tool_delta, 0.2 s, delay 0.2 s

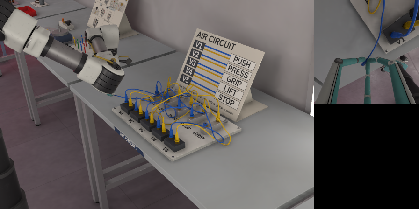R -271 857 1703, -11 99 8, -57 0 -82, 4, tips 0 -11 198, 4 6 197, -4 7 197. Base. Camera 902, -3 48 88, 100 7 0

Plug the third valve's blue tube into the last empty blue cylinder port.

R499500491500500500509t500519493i483487491m517486491 B500500500
